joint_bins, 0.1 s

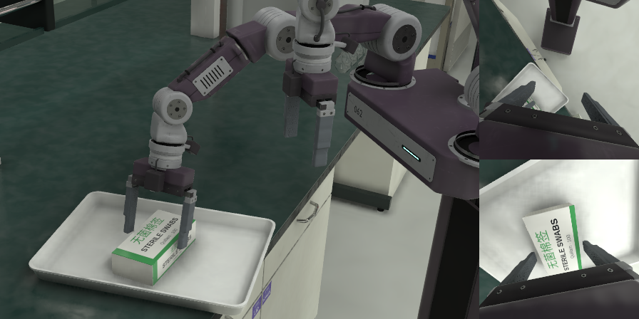R joints -8 77 48 13 43 -46, 616 -66 906, 18 18 -97, -72 70 0, 110. L joints -19 15 108 0 57 19, 380 79 1144, 0 0 -100, 0 100 0, 110. Torso joints 780. Camera 907 1096 1695, -33 -83 -46, -94 35 4

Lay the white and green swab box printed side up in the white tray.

128 111 147 129 125 127 255 128 128 128 128 128 128 255 128
